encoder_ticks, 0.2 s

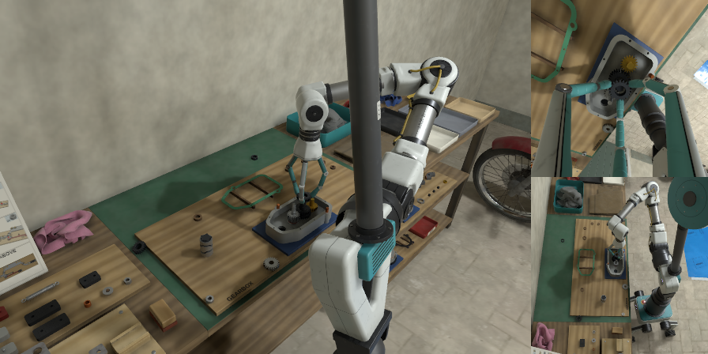R joints 12 122 13 132 -58 77 51, 356 -262 121, -1 1 -100, -99 14 1, 37, tips 0 -24 198, 21 14 199, -21 14 199. Torso joints 183. Base. Camera -138 632 872, 48 -67 -56, -80 -60 3
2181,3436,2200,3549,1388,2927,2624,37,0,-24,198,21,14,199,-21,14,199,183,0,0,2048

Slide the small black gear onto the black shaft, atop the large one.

2175,3433,2193,3554,1377,2918,2627,22,0,-8,193,-5,0,189,5,1,190,183,0,0,2048
